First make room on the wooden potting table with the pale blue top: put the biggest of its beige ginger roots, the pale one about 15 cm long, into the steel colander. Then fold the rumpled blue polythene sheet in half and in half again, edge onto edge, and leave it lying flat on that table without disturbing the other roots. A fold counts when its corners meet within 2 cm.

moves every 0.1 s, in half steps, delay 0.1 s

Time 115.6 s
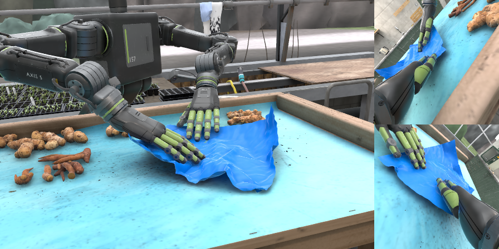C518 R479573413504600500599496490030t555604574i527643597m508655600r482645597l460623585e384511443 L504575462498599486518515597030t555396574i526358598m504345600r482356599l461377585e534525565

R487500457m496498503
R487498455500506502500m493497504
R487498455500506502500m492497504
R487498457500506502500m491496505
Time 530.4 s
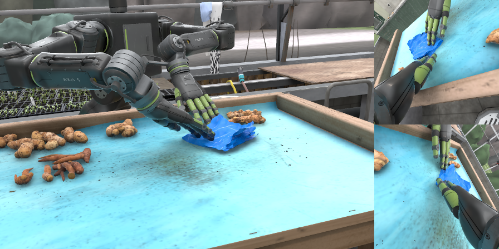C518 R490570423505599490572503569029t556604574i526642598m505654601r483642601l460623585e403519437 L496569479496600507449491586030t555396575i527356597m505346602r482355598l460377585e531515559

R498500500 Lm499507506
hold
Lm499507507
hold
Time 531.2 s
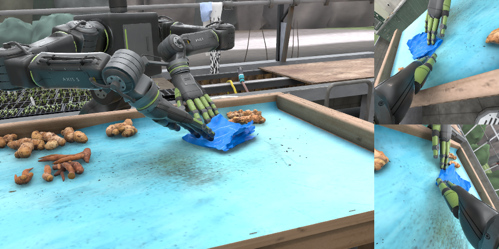C518 R490570422506599489572503569029t556604574i527642599m505654601r483642602l460623585e403519437 L496569479496600508449491586030t555396575i527356597m504346601r482355598l460377585e531515559

R503464512500508500500
R510462527500516500500
R516462537500524500500r500503497 Lm500507508
R514470535500522500500
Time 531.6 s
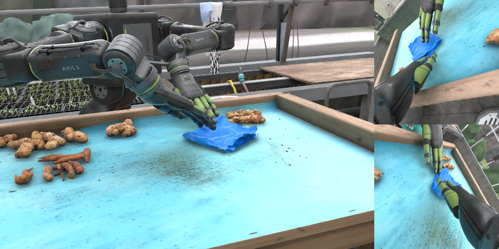C518 R491563426504599489578503562029t556604574i527641599m505654602r483641602l460623585e401517437 L496569479496600508449491586030t555396575i527356597m504347601r482355598l460377585e531515559

R508478527500516498500
R505488514500508498500r500502497
R502494506500504500500r500502497
hold
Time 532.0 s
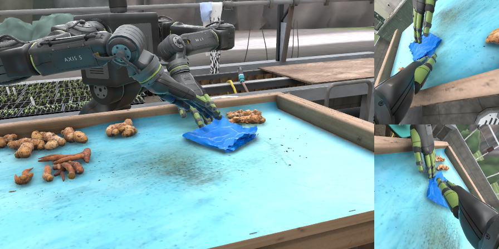C518 R493559430504599488584503554029t556604574i527641599m505654602r483643600l460623585e399516438 L496569479496600508449491586030t555396575i527356597m505347602r482355598l460377585e531515559

Rr500502497
R500500502
R502506508
R503512514r499502497 Lm499507507
R507518518500502500500
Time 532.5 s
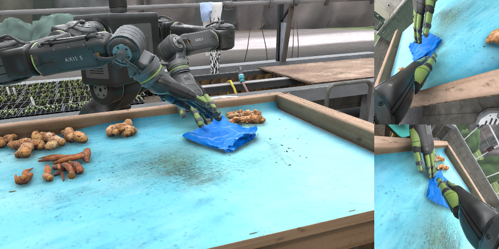C518 R493560431503599489584503554029t556604574i527641599m505654602r483642601l460623585e400516438 L496569479496600507449492586030t555396575i527356597m504347602r482355598l460377585e531515559

R509524521
R505524518r500503497
R501522510
R500522504 Lm499506507
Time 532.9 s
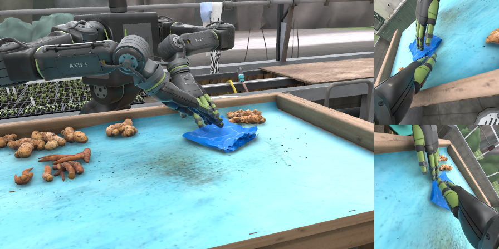C518 R494565434503599489585503553029t556604574i527641599m505654602r483642602l460623585e400517438 L496569479496600507449492586030t555396575i527356597m504347602r482355598l460377585e531515559

R500522502r500502497
R498518502r500502497
R498514502
R496510500r500502497
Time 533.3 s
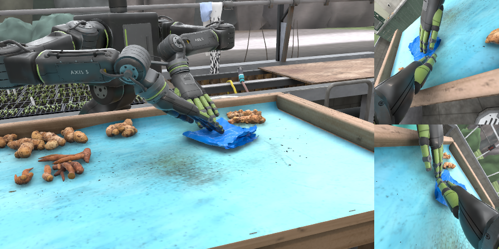C518 R494570434504599489585503553029t556604574i527642599m504654601r483643600l460623585e400518438 L495569479496600507449492586030t555396575i527356597m504346602r482355598l460377585e531515559

R494504496
R492502494498498502500
R490500493r499502497
R488500493498498502500
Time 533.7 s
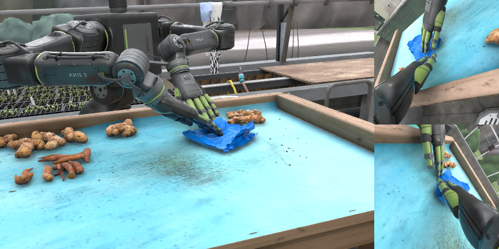C518 R493571433504599489584502553030t556604574i526643598m505655600r483642601l460623585e399518438 L495569479496600507449492586030t555396575i527356597m504346602r482355598l460377585e531515559

R488498491498496502500
R488498491 Lm500507506
R488500491500498502500r500502497
R488500491500498502500
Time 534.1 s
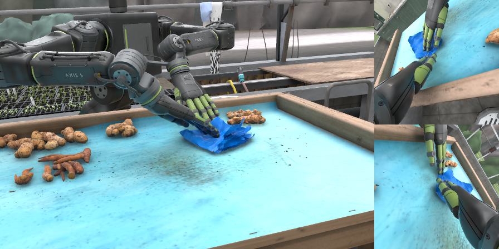C518 R491571431504599488583503555030t556604574i526643598m505655600r483642601l460623585e398518438 L496569479496600507449492586030t555396575i527356597m504347602r482355598l460377585e531515559

R490498491500496502500
R490498491
R490500493498498502500
R490500493498498500500 Lm499507507
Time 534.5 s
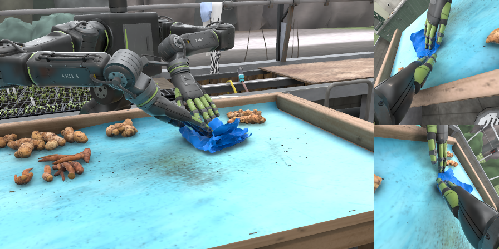C518 R490571429504599489582503557030t556604574i527643598m505655600r484642601l460623585e397518438 L496569479496600508449491586030t555396575i527356597m505347601r482355598l460377585e531515559

R492500496
hold
R498498500 Lm499506508
hold
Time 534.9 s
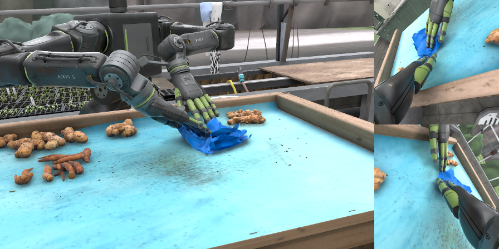C518 R488571428505599489581503558030t556604574i527643598m504655600r484642601l460623585e396518439 L496569479496600508449491586030t555396575i527356597m505347601r482355598l460377585e531515559

Lm499507508
R500500500500500502500 Lm499506507
Lm499506506
hold
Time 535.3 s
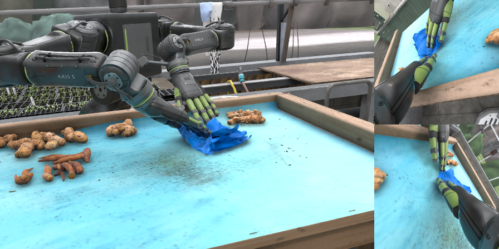C518 R488571428505599489581503558030t556604574i527642598m504655600r484642602l460623585e397518439 L495569479496600507449492586030t555396575i527356597m504347602r482355598l460377585e531515559

Lm499507506
R500498502 Lm499508507
R500490502 Lm499507506
R500482502 Lm499507505
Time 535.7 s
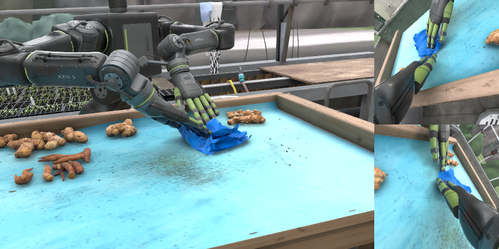C518 R488571428504599489581503558030t556604574i527642598m505655600r484642602l460623585e397518438 L496569479496600507449492586029t555396575i527356597m504349605r482355598l460377585e531515559

R498474502 Lm499503500
R498468500r499503497
R494462492500502500500 Lm500502500
R491462483500504500500 Lm500505504
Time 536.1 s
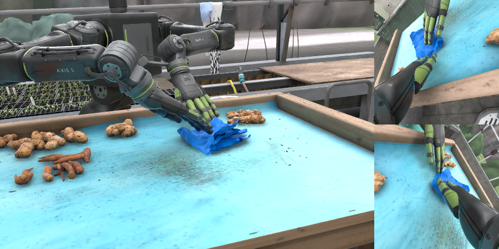C518 R488566427504599489581503558029t556604574i526641599m505654602r483642601l460623585e396517438 L496569479496600508449491586030t555396575i527356597m504347601r482355598l460377585e531515559

R487462477500506500500r500502497 Lm500505505
R485464475500506500500r500502497 Lm500504505
R489470479500506500500
R495480488r500502497 Lm500505506
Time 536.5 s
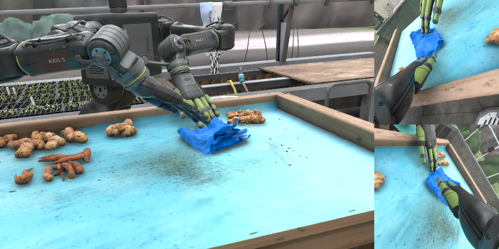C518 R485558422504599489583503555029t556604574i526641599m505654602r483643600l460623585e396515439 L495569479495600508449491586030t555396575i527356597m504347600r482355598l460377585e531515559

R498490496 Lm500506508
hold
Rr500502497
Lm500504505
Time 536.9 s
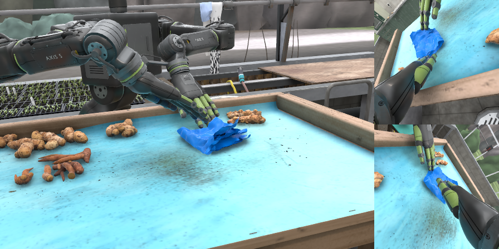C518 R485556420504599489584503554029t556604574i526641599m505654602r483642602l460623585e396515438 L495569479496600507449491586030t555396575i527356597m504347602r482355598l460377585e531515559

hold
Rr499502497
Lm500504505
hold
R500500496500502500500r500503497
R501502486500508500500
R505508482498510500500
R507518486498508500500r500502497
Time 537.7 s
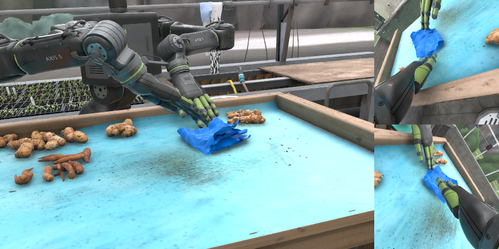C518 R485557419503599489585503552029t556604574i526641599m505654602r483643601l460623585e396515438 L495569479496600507449492586030t555396575i527356597m504347602r482355598l460377585e531515559

R508524494500506500500r500502497
R508524502e504500498 Lm501504504
R510522509r500502497
R509520511 L500504504
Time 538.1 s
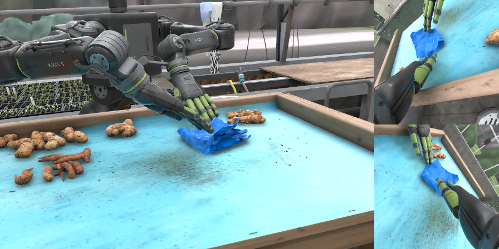C518 R487562417502599489588504548029t556604574i526641599m505654602r483642601l460623585e397516438 L495569479496600507449492586030t555396575i527356597m504347602r482355598l460377585e531515559

R509522511
R508520508r500502497
R506518506
R504516506
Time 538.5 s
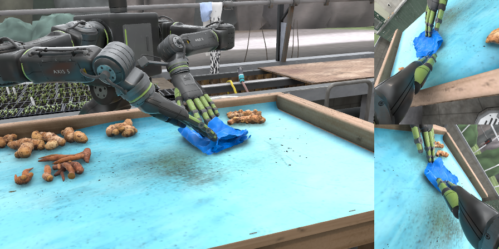C518 R489567419502599488588503548029t556604574i526641599m505654602r483642602l460623585e398517438 L495569479496600507449492586030t555396575i527356597m504347602r482355598l460377585e531515559

R504512504r499503497
hold
hold
Rr500502497
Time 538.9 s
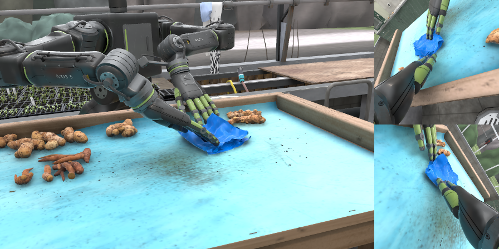C518 R490570419503599488588503548029t556604574i526642599m505654602r483643600l460623585e399518438 L495569479496600507449492586030t555396575i527356597m504347602r482355598l460377585e531515559

Rr500502497
hold
Rr500502497
L500500504
L498490506
Rr500502497 L496476508m500504505
L491458515
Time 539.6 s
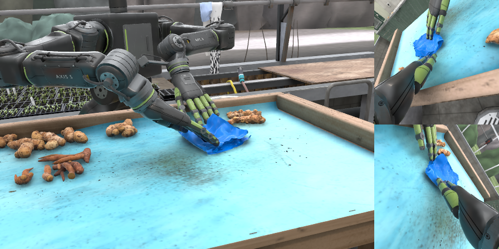C518 R490570419503599488588503548029t556604574i527642599m505654602r483642601l460623585e399518438 L495568479496600508449491586029t555396575i527356597m505348603r482355598l460377585e531515559

L491442517m500499498
Rr500503497 L504430508500506500500m500497496
L522436497500514498500
L549460485498522494500m500498498
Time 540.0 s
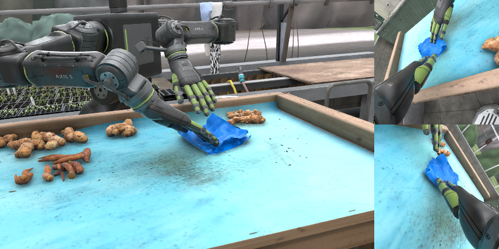C518 R490570419503599488588503548029t556604574i527642599m505654602r483642601l460623585e399518438 L495557481495599509451490586029t555396575i527356597m505349604r482355598l460377585e532509560

Rr500502497 L569486480498530492500e517492521
Rr500502497 L576496476497534490500e519500525
L574498474497534490500e513502519
Rr500502497 L568504470496534492500
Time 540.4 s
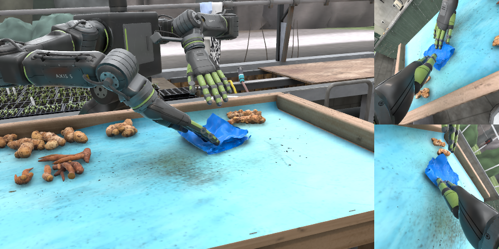C518 R490570419503599488588503548029t556604574i527642599m505654602r483643600l460623585e399517438 L508553477502600508469493595030t555396575i527356597m505347602r482355598l460377585e536507565

L562506464494536492500
L560512459494536492500
Rr499502497 L557514459494534492500
L552516461494532494500
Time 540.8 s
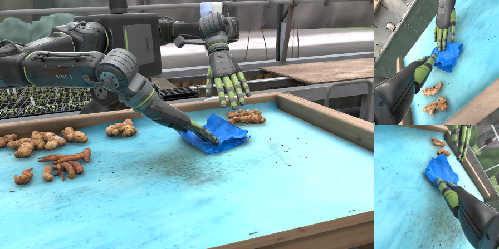C518 R490570419503599488588503548029t556604574i527642599m505654602r483642601l460623585e399518438 L522554469510599504494496600030t555396575i527356597m505347602r482355598l460377585e536510565

R498498504 L544518469494528494500e483512479
Rr500503497 L525520479496520496500e485502481
L509516490496510498500e491502487
L500510500e496504494
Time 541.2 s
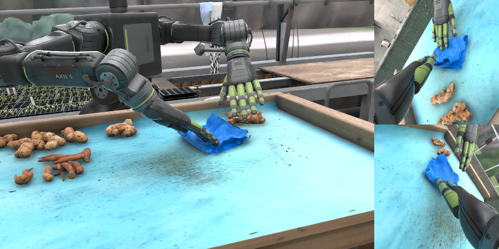C518 R490570419503599488588503548029t556604574i527642599m505654602r483642601l460623585e398518438 L532559461513599499514499599030t555396575i527356597m505347602r482355598l460377585e533512561

Rr500502497
Rr500502497 L500500504500500500500
hold
Rr500502497
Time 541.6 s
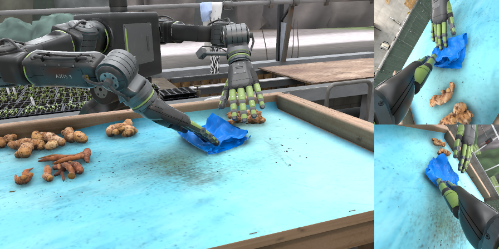C518 R490570419503599488588503548029t556604574i527642599m505654602r483643600l460623585e398517438 L532560461514599498516500599030t555396575i527356597m505347602r482355598l460377585e533513561

L502498504498500500500
L510500505496500502500
Rr500502497 L524506505490498503500
L540512504484498505500
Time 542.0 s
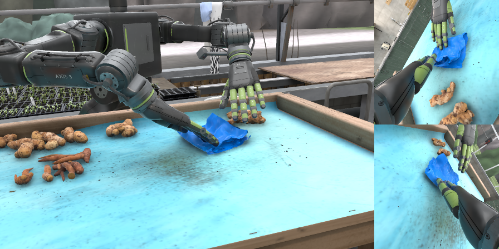C518 R489570419503599488588503548029t556604574i527642599m505654602r483642601l460623585e398517438 L533560460513599497516501599030t555396575i527356597m505347602r482355598l460377585e533513562

L552516505480498505500
Rr499502497 L556520505478496507500
L552516507478496507500
L538512506484498505500
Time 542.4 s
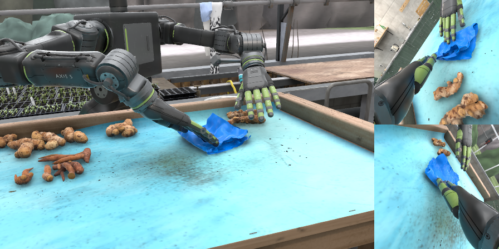C518 R490570419503599488588503548029t556604574i527642599m505654602r483642602l460623585e399517438 L543564460509598483514516598030t555396575i527356597m505347602r482355598l460377585e537520568

Rr500503497 L522506503490500501500
hold
hold
Rr500502497
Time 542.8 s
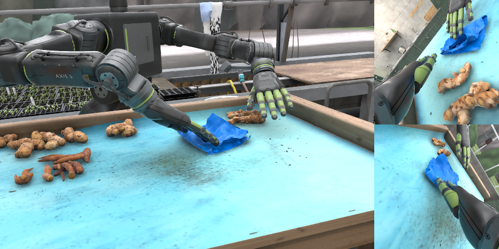C518 R490570419503599488588503548029t556604574i527642599m505654602r483643600l460623585e398517438 L549566460508596475513524596030t555396575i527356597m505347602r482355598l460377585e538525570

Rr500502497
L496496506500498500500
Rr500502497 L486492507502496502500
L473484512506490502500
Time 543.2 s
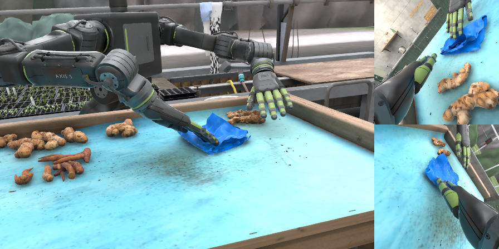C518 R490570419503599488588503548029t556604574i527642599m505654602r483643600l460623585e398517438 L548566461508597475512524596030t555396575i527356597m505347602r482355598l460377585e538525571

L453474519510484503500e512464505
Rr500502497 L436468524514478505500e510452501
L424464528516474505500e502452492
L420460529518470505500e495450484
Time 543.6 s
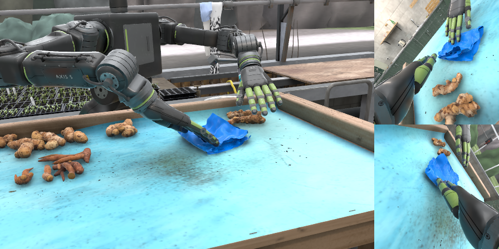C518 R490570419503599488588503548029t556604574i527642599m505654602r483642601l460623585e398518438 L539562464508598483501517599030t555396575i527356597m505347602r482355598l460377585e540518572

Rr499502497 L420462529518470507500
L422470527516470507500
L425476522514468507500
Rr500503497 L427486516512468509500
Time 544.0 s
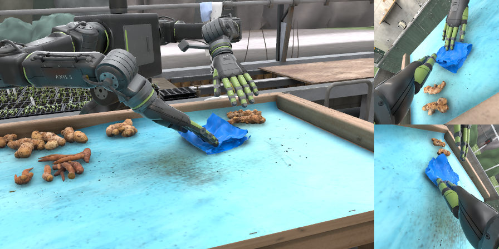C518 R490570419503599488588503548029t556604574i527642599m505654602r483641602l460623585e398518438 L522555470506600496479505598030t555396575i527356597m505347602r482355598l460377585e539509569

L431490514509468511500
L431492514508468508500e468482460
Rr500502497 L431490514508468508500e464482458
Rr500502497 L435496512508472508500e464490460
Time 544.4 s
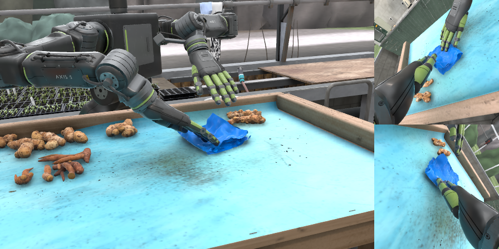C518 R490570419503599488588503548029t556604574i527642599m505654602r483644599l460623585e399518438 L507553473500600504455496589030t555396575i527356597m505347602r482355598l460377585e533505562

L447514511508478506500e470502468
Rr500502497 L463528508504486504500
L482534505502492502500
L492534504
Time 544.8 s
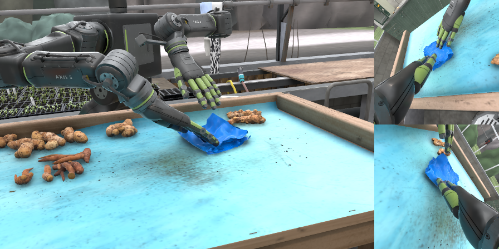C518 R489570419503599488588503548029t556604574i527642599m505654602r483643601l460623585e399518438 L495555475494599508441490580030t555396575i527356597m505347602r482355598l460377585e528505555

Rr500502497 L498534504
L500532504
L502528504
Rr499502497 L502526504
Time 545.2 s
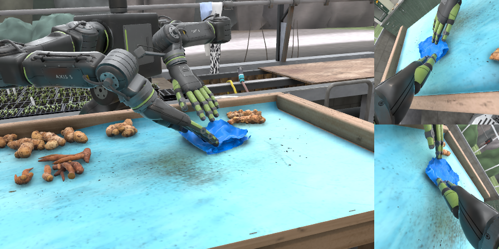C518 R490570419503599488588503548029t556604574i527642599m505654602r483642602l460623585e399518438 L494563475494599509440489580030t555396575i527356597m505347602r482355598l460377585e527509555

L500522504
L500516502e498522500
Rr500503497 Le498518500
hold
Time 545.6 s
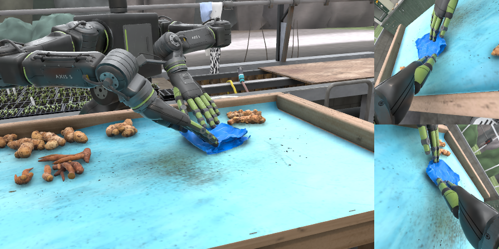C518 R489570419503599488588503548029t556604574i526642599m505654602r483641603l460623585e399518438 L495568475494599508440490580031t555396575i527356597m504345600r482355598l460377585e527513555

hold
Rr500502497 Lm500502503
Rr500502497 Lm500503503
Lm500503503
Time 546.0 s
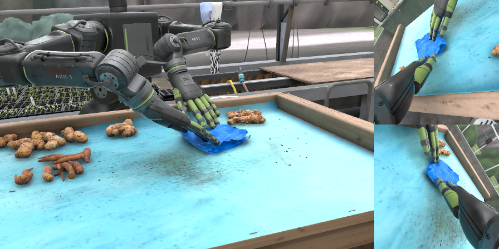C518 R490570419503599488588503548029t556604574i527642599m505654602r483644600l460623585e399517438 L495568475494599508440490580031t555396575i527356597m504345600r482355598l460377585e527514555

Rr500502497 Lm500503503
hold
R500490502
R500482502r500502497
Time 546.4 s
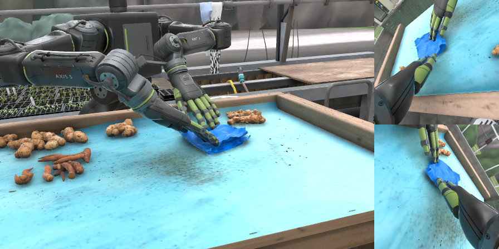C518 R490570419503599488588503548029t556604574i527642599m505654602r483642601l460623585e399517438 L495568475494599508440490580030t555396575i527356597m505346601r482355598l460377585e527514555

R500468504
R498456506 Lm499502503
R491464517506496496500r499503497
R482488533517492489500
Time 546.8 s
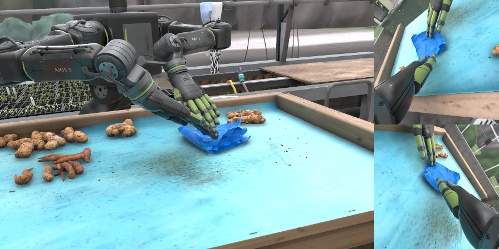C518 R490564419503599488588503548029t556604574i527641599m505654602r483641602l460623585e398516438 L495568475494599508440490580030t555396575i527356597m504346602r482355598l460377585e527514555

R475508545525488485500
R475514547527488484500r500502497
R479518543523490485500r500502497
R482524535517492489500 Lm500503502
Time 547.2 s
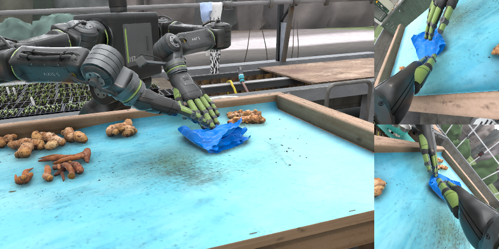C518 R485564428512599505583487554029t556604574i527641599m505654602r482643600l460623585e392515440 L495568475494599508440490580030t555396575i527356597m504346602r482355598l460377585e527514555

R489528523510494495500r500502497
R493530512506496498500
R498528504
R498524502r500502497
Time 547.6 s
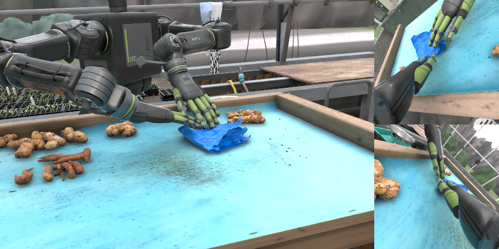C518 R483570433517597515580478556029t556604574i527641599m505654602r483642601l460623585e390516440 L495568475494599508440490580030t555396575i527356597m504348602r482355598l460377585e527514555

R498522502 Lm500501502
R498518502
R498512502r500503497
Lm501501502
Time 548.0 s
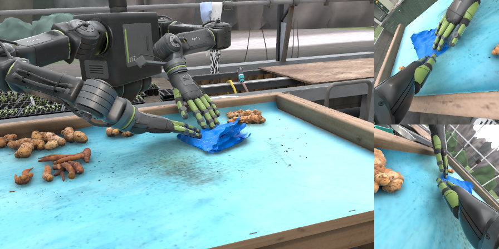C518 R482576433517597515580477556029t556604574i527642599m505654602r483641602l460623585e391517440 L495568475494599508440490580030t555396575i527356597m504347602r482355598l460377585e527514555

hold
Rr500502497
Lm500501500
Rr499502497 Lm500500499
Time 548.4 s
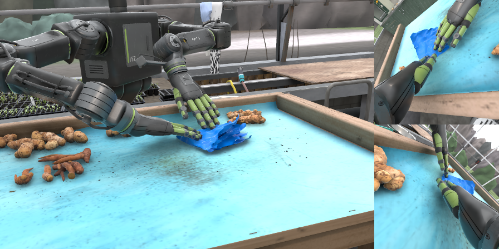C518 R482576433517597515580477556029t556604574i527642599m505654602r483644599l460623585e391517440 L495568475494599508440490580030t555396575i527356597m505346602r482355598l460377585e527514555

Rr499502497 Lm500502501
hold
R500498502 L500498504
R500500502502500496500
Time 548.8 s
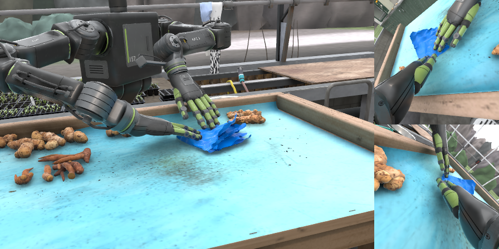C518 R482576433517597515580477556029t556604574i527642599m505654602r483643600l460623585e391517440 L495568475494599508440490580030t555396575i527356597m505347602r482355598l460377585e527514555

R502506502504500492500
R504512500507498488500 Lm499501502
R506516502509496486500
R506514502507496488500
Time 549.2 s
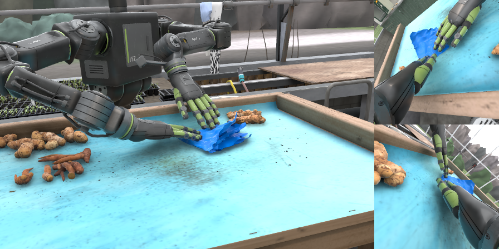C518 R483578433524595519577470555029t556604574i527642599m505654602r483643600l460623585e391518440 L495568475494599508440490580030t555396575i527356597m505347602r482355598l460377585e528514555

R504510502504496494500
R502504502502498498500
hold
hold
